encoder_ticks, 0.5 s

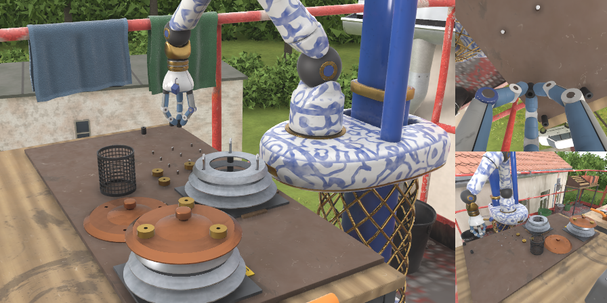R joints 13 32 -46 118 34 44 -21, 313 -308 864, 1 0 -100, 50 -87 0, 8, tips 0 -14 146, 10 6 145, -10 6 146. Torso joints 494. Base. Camera 955 1092 1361, -46 -81 -36, -87 50 0
2193,2408,1519,3394,2440,2546,1811,8,0,-14,146,10,6,145,-10,6,146,494,0,0,2048

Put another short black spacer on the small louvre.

1879,2263,1404,3526,2336,2527,2045,0,0,-1,140,-3,-3,137,3,-3,137,494,0,0,2048
